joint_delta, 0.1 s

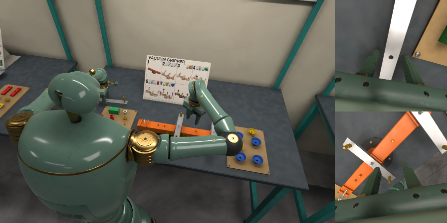R joints 96 82 -80 117 -128 120 -151, 388 -402 198, 0 0 -100, -56 -83 0, 45. L joints 82 18 -86 50 108 -96 -26, 615 185 24, 0 0 -100, -100 -5 0, 50. Torso joints 335. Base. Camera -360 -377 1019, 69 10 -72, 17 -99 3

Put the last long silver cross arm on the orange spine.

L500499500498500500499468 B500500500
